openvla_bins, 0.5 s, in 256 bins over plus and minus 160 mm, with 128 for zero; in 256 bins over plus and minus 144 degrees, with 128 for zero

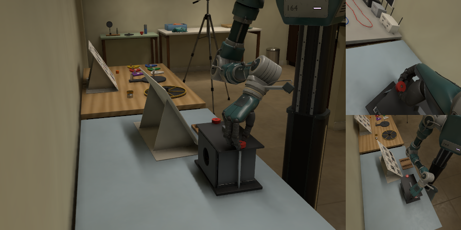R 194 80 1000, 2 94 33, -82 20 -53, 18, tips 11 29 124, 26 62 125, 6 61 125, -11 43 56, -22 41 51. Base. Camera 575, -2 -94 -33

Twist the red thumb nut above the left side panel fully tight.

128 128 128 128 128 128 67 116 95 142 132 145 135 128 144 135 128 128 128 128 128 128 128 128 128
